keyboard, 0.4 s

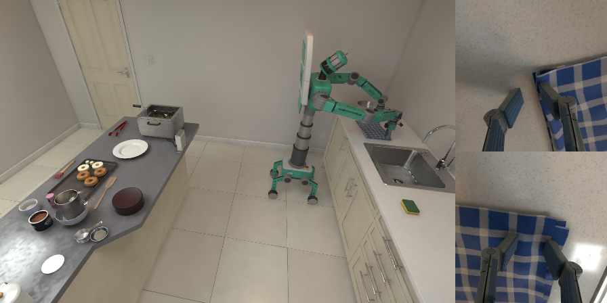R 1432 1088 1781, 5 100 -1, -25 0 -97, 36. L 1489 1082 2070, 11 99 -2, -19 0 -98, 24. Base. Camera 1107, 1 58 81, 100 -1 0

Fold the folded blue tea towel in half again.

R> a5 r27 s10 q3 z20 L> a2 r26 w9 z22
